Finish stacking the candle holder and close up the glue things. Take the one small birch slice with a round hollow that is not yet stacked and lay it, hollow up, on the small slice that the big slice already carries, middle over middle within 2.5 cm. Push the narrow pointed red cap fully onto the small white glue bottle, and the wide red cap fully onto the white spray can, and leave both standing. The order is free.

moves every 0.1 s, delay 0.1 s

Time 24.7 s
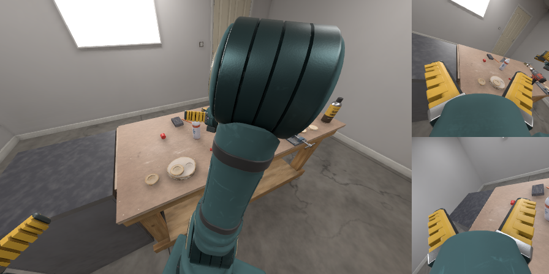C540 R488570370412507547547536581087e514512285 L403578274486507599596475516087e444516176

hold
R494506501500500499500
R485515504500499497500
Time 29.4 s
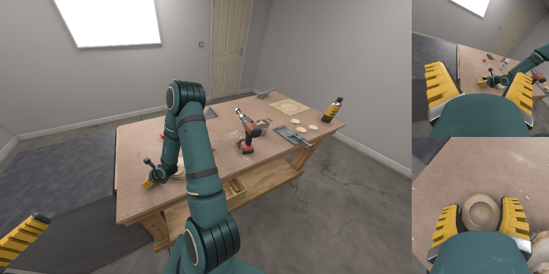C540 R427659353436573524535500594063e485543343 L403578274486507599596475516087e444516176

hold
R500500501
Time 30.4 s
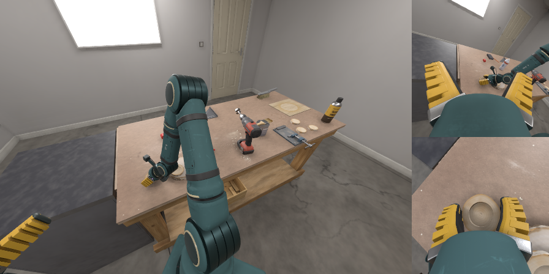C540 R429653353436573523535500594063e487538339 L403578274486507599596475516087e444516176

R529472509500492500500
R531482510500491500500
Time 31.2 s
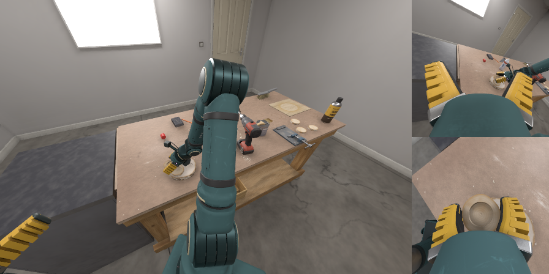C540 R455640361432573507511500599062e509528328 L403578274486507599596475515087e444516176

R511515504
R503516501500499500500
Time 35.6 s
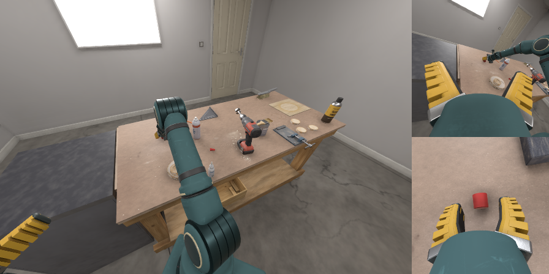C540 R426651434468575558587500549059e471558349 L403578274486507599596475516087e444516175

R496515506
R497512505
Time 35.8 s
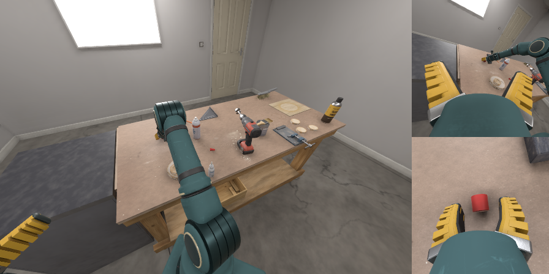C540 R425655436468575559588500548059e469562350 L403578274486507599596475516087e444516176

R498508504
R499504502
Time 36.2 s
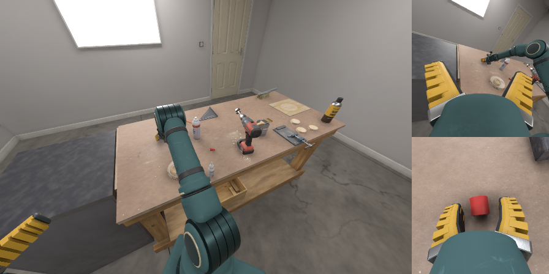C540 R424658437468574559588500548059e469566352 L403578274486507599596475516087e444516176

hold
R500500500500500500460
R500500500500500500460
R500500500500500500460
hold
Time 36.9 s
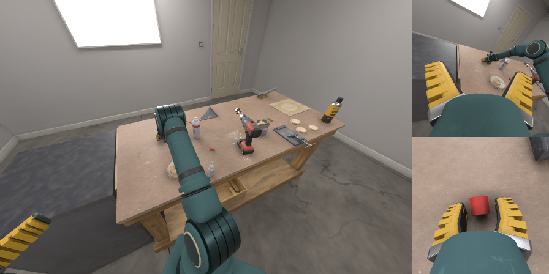C540 R424658437468574559588500548039e469566352 L403578274486507599596475516087e444516176

hold
hold
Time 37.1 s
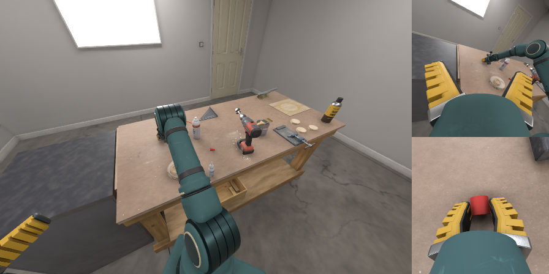C540 R424658437468574559588500548033e469566352 L403578274486507599596475516087e444516176

R500499500
R500497501
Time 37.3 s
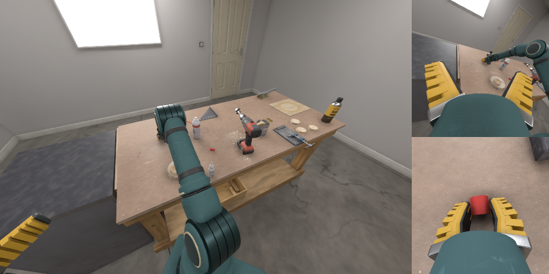C540 R424658437468574559588500548032e469566352 L403578274486507599596475516087e444516176

R500495501
R500492500
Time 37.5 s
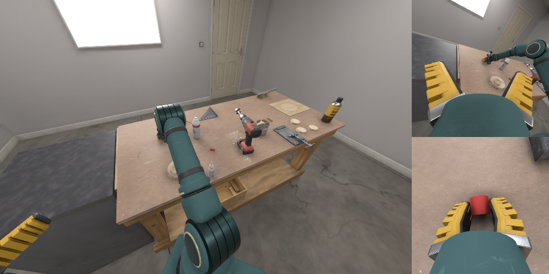C540 R425657437468574559588500548032e468565351 L403578274486507599596475516087e444516176

R501485498
R504479497501499499500
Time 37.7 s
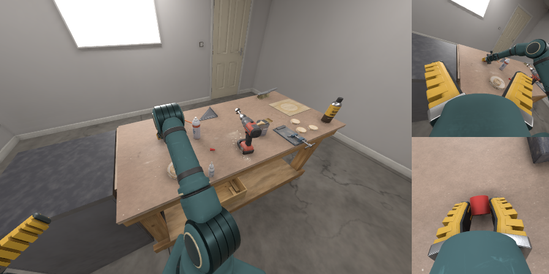C540 R424656437468574559588500548032e467564351 L403578274486507599596475516087e444516176

R511472497502496492500e487479481
R519469499504492484500e476480474
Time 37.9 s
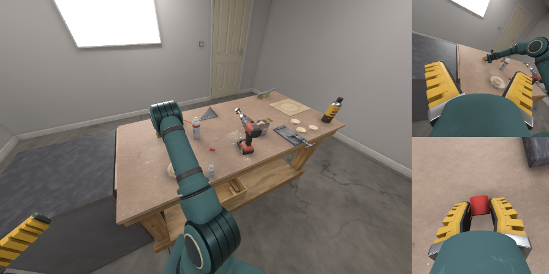C540 R425651437468574559587499549032e467561349 L403578274486507599596475516087e444516176

R523468500505490478500
R525471500505488475500
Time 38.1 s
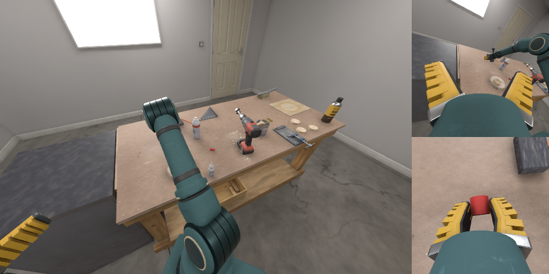C540 R429645436472576559584489553032e463557344 L403578274486507599596475516087e444516176

R525475501504487473500
R524478502503487473500
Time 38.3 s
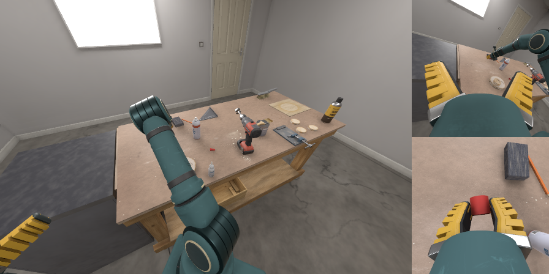C540 R434639436480578560576473559032e457554338 L403578274486507599596475516087e444516176

R523481502501487473500
R522482501500486473500
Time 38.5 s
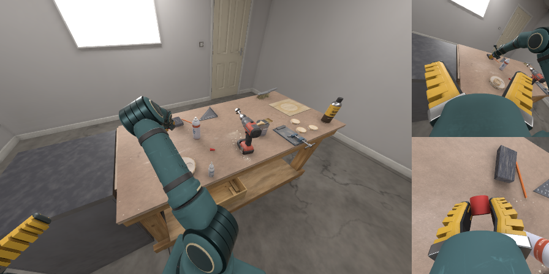C540 R439634437490579560563459565032e453553334 L403578274486507599596475516087e444516176

R522483501499486473500
R522484501498487474500
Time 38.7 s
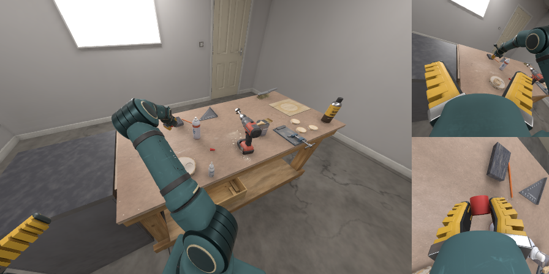C540 R444630437499580560547448571032e450554332 L403578274486507599596475516087e444516176

R522485502497487474500
R522484502496486473500
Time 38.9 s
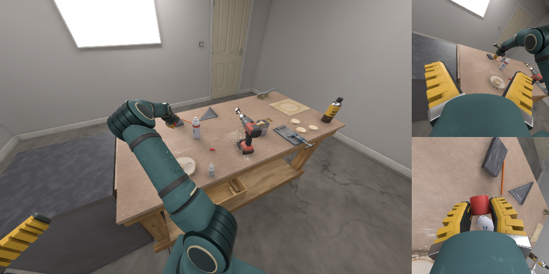C540 R448627437508580559530442575032e448554330 L403578274486507599596475516087e444516176

R522485502494487474500
R522485501493487475500
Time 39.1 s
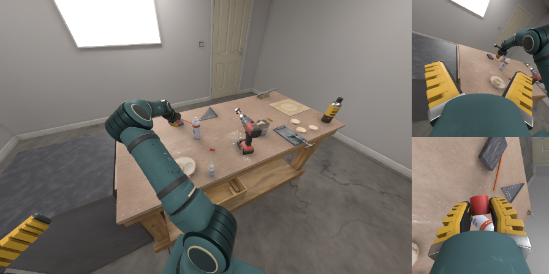C540 R453624437518580558510440579032e446555330 L403578274486507599596475516087e444516176

R522485502492487476500
R523484502490487475500
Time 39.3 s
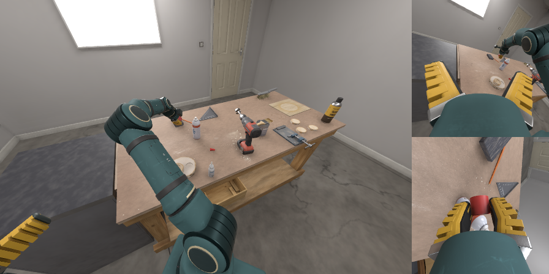C540 R458620438527578556492444582032e446556330 L403578274486507599596475516087e444516176

R525483502489488476500
R527483501489488476500
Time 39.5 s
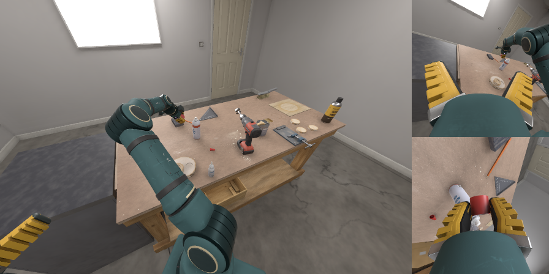C540 R463617438535577554474453584032e446557330 L403578274486507599596475516087e444516176

R528483502488489477500
R528483502487490478500
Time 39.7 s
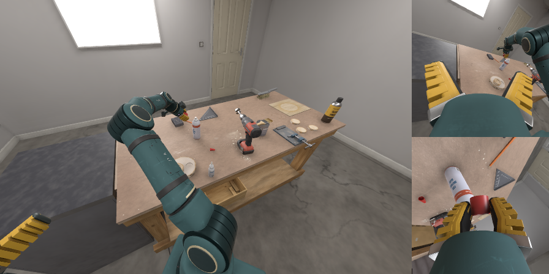C540 R468613438544574551460466585032e447557331 L403578274486507599596475516087e444516176

R527486502488491481500
R527489501490493485500
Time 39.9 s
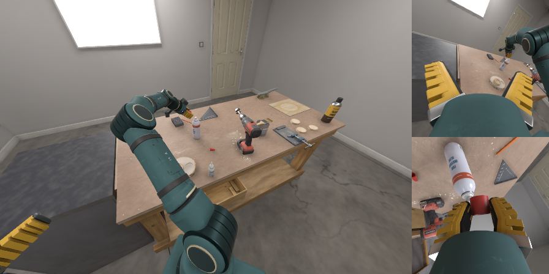C540 R474610439552571548449481584032e448557333 L403578274486507599596475516087e444516176

R521498501493495489500
R513508501496497494500
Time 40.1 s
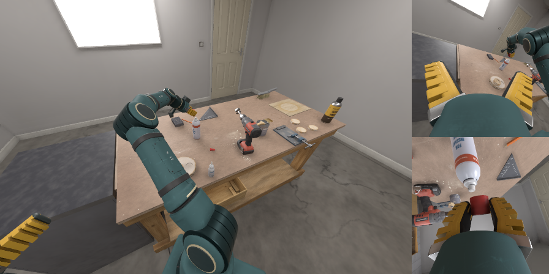C540 R480607439557568545442494582032e449556334 L403578274486507599596475516087e444516176

R505511501
R501505500
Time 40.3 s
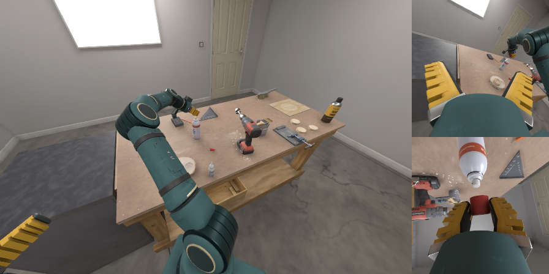C540 R483609439560567545440500580032e450557335 L403578274486507599596475516087e444516176

hold
hold
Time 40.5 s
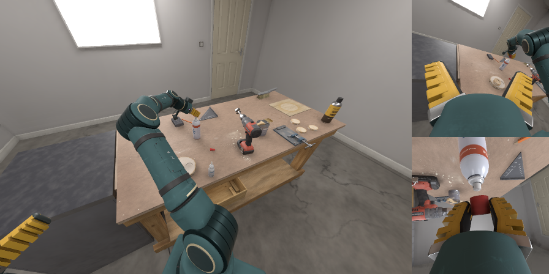C540 R483610439560567544440500580032e450558335 L403578274486507599596475516087e444516175

R500503500
R500506500501500499500
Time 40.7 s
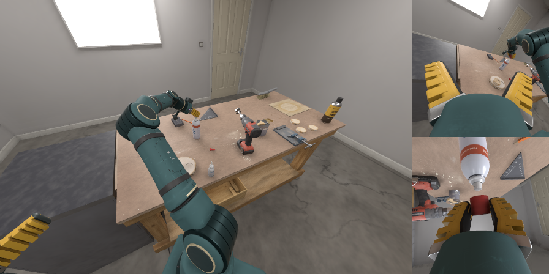C540 R483610439560567545440500580032e449558335 L403578274486507599596475516087e444516176

R500509499
R500510499
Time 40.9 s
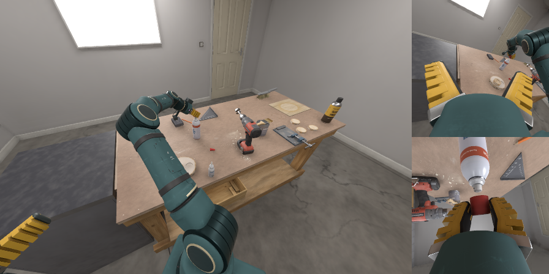C540 R483611439560566545440500580032e449559335 L403578274486507599596475516087e444516176

R500512500
R500512500
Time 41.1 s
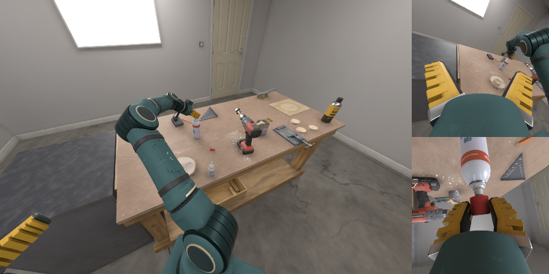C540 R483612439560566545440500580032e448560335 L403578274486507599596475516087e444516176

R500510500
R500507500
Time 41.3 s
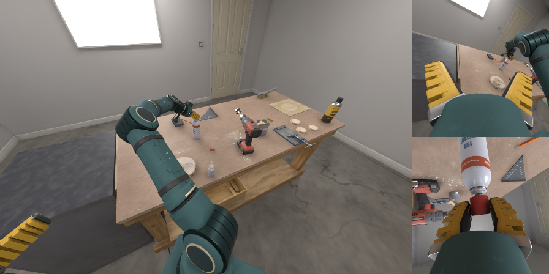C540 R483616439560566545440500580032e448561335 L403578274486507599596475516087e444516175

R500505500
R500505500
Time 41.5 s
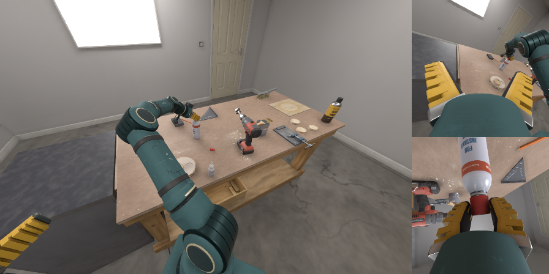C540 R483617439560566545440500580032e447562336 L403578274486507599596475516087e444516176

R500504500
R500505500
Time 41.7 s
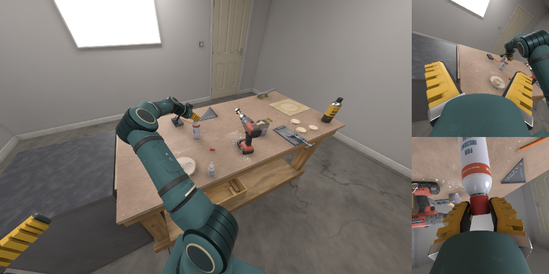C540 R483618439560566545440500580032e447562336 L403578274486507599596475516087e444516176

R500506500
R500507500
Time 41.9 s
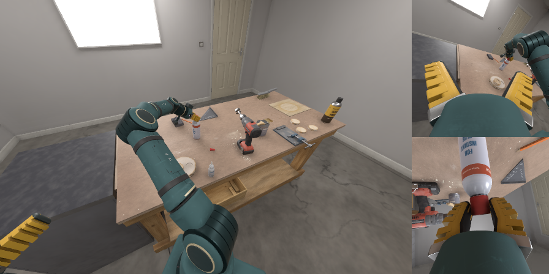C540 R483618439560566545440500580032e447562336 L403578274486507599596475516087e444516176

R500508500
hold
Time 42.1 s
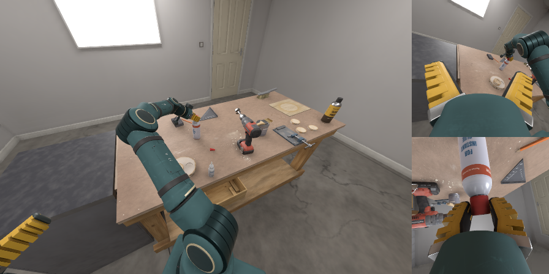C540 R483619439560565546440499580032e447563336 L403578274486507599596475516087e444516176

hold
R501504501
R501502501499501500529
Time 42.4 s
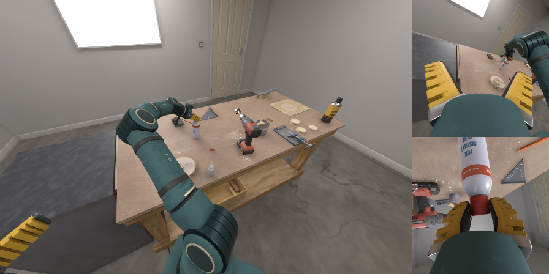C540 R483619439560565546440499580032e447563336 L403578274486507599596475516087e444516176

R501501501
R500501500500500500500
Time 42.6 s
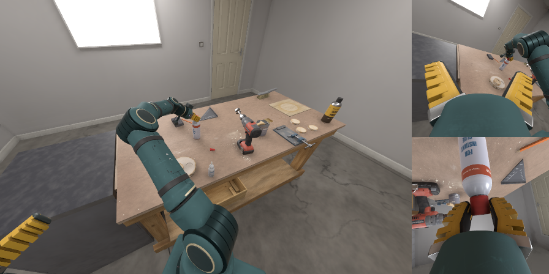C540 R483618439560566545440500580032e447562336 L403578274486507599596475516087e444516176

hold
hold
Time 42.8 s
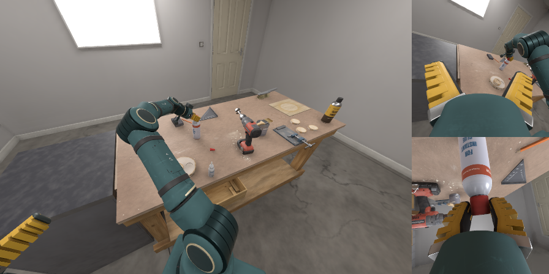C540 R483619439560566545440500580035e447562336 L403578274486507599596475516087e444516176

hold
hold
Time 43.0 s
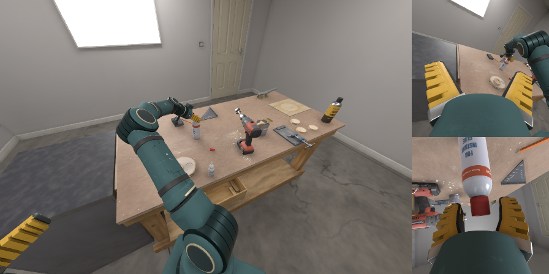C540 R483619439560566545440500580060e447562336 L403578274486507599596475516087e444516176

hold
R493489495
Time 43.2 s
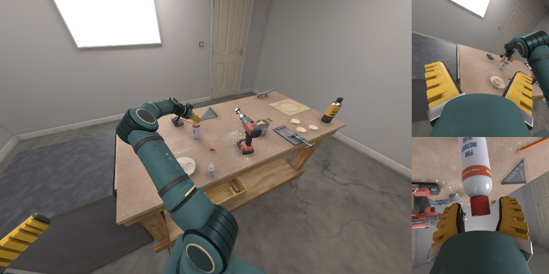C540 R483619439560566545440500580060e447562336 L403578274486507599596475516087e444516176

R488477488500500501500
R492467477500501505500
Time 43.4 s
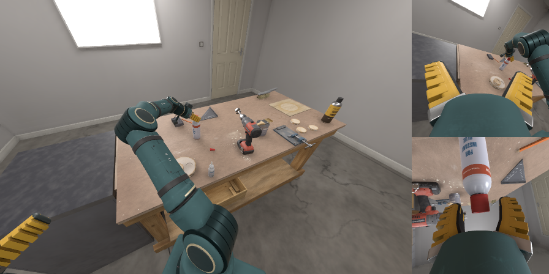C540 R481616437560566545440500580060e447562335 L403578274486507599596475516087e444516175

R505465469499503511494
R524474467498505519500
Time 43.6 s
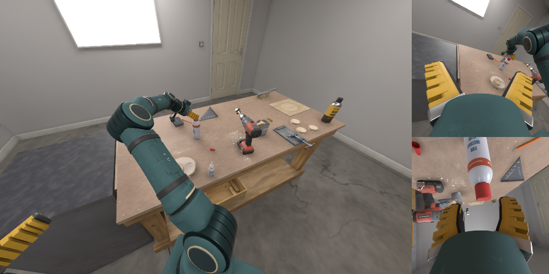C540 R481609432557569545441497581060e447555330 L403578274486507599596475516087e444516176

R539485469497506525485
R545494472495507528500
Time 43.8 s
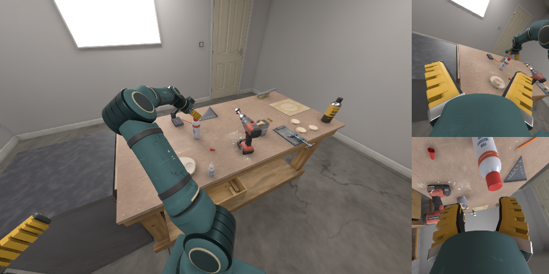C540 R486604425548577542445489583060e453544325 L403578274486507599596475515087e444516176

R542500475494508528476
R538507478493509527500
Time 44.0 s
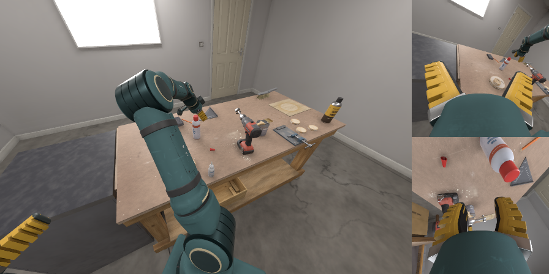C540 R495603420533587537452482586039e466533323 L403578274486507599596475515087e444516176

R536514480492510527500
R532522482490510526500
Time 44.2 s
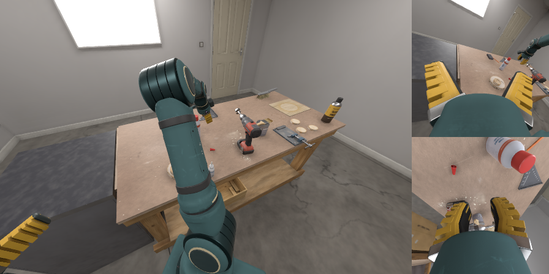C540 R503605415518594530462478590037e480527323 L403578274486507599596475515087e444516176

R526529485490509525500
R519536489489509525500
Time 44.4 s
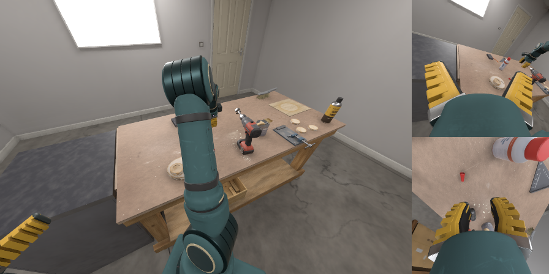C540 R509610411502597523473478594037e491526325 L403578274486507599596475515087e444516176

R513540493488509524500
R509545495487509522500
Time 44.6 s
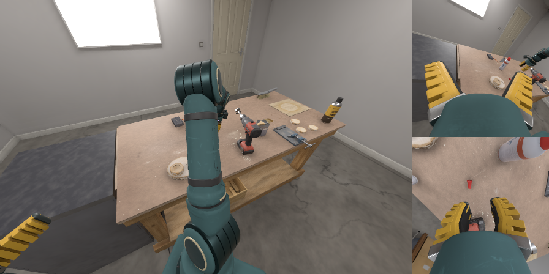C540 R513618409486598516483482597037e496528329 L403578274486507599596475515087e444516176

R507548495487509520500
R503546496489507517500
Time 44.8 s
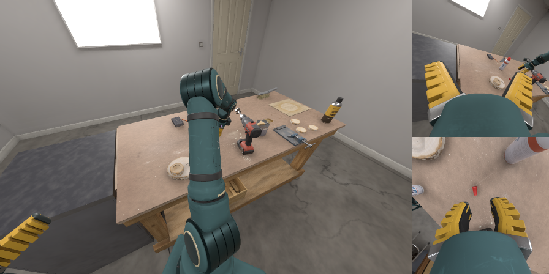C540 R515627408472596508491489599037e497535337 L403578274486507599596475516087e444516176

R500540497491505513500
R497532498494503508500
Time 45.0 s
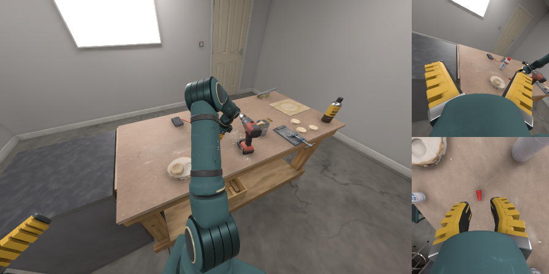C540 R515637408461592502497496600037e499542344 L403578274486507599596475516087e444516175

R496525499497502504500
R496514500
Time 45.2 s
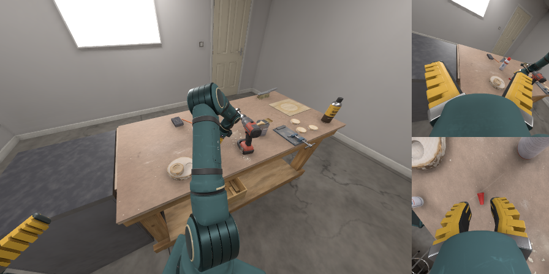C540 R514643407457590500499500600037e500548349 L403578274486507599596475516087e444516175

hold
hold
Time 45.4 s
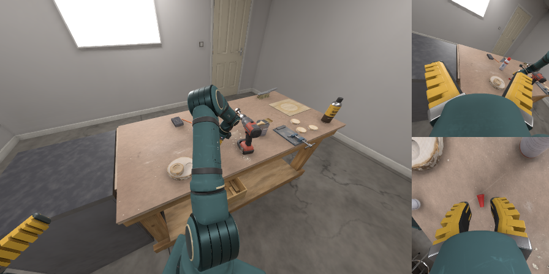C540 R514645407456590499499500600037e500550350 L403578274486507599596475516087e444516175

hold
R498508500
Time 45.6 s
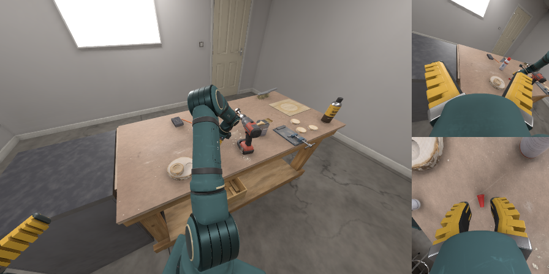C540 R514645407456590500500500600037e499550351 L403578274486507599596475516087e444516176

R496517500
R494522500
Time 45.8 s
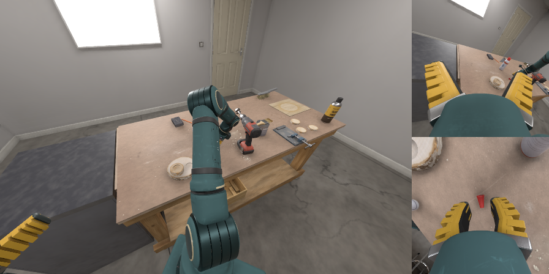C540 R513647407456590500500500600037e499551351 L403578274486507599596475516087e444516176

R494521500501501500500
R494519500
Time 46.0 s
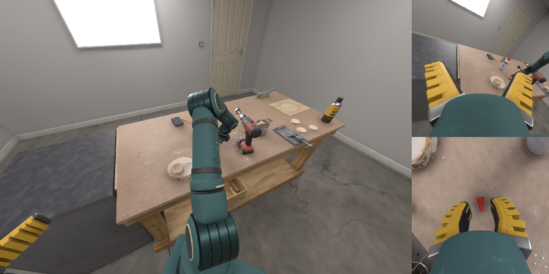C540 R512652407456590500500500600037e499553352 L403578274486507599596475516087e444516175

R495516500e494511506
R496514500e495510505
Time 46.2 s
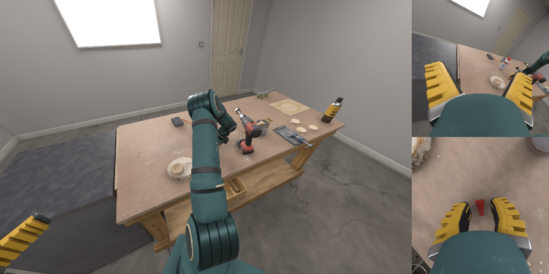C540 R511656407456590501501499600037e498555354 L403578274486507599596475516087e444516176

R497510500
R499505500
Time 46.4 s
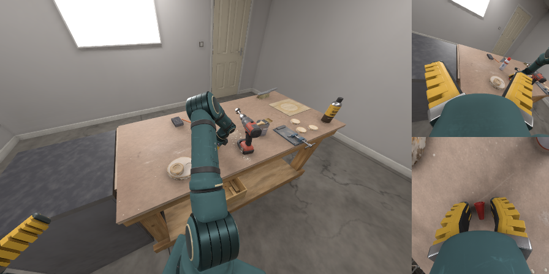C540 R510658407456590501500500600037e497557355 L403578274486507599596475516087e444516175

hold
hold
